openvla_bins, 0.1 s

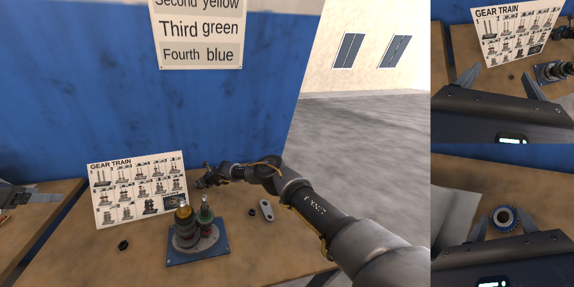R -93 233 869, -46 35 81, 75 -33 57, 61. L -493 147 412, 15 35 93, 97 11 -19, 88. Base. Head -11 30. Camera 1448, 0 -87 -50

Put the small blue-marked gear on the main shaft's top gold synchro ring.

128 128 128 128 128 128 52 128 128 128 128 128 128 205 128 128 128 128 128
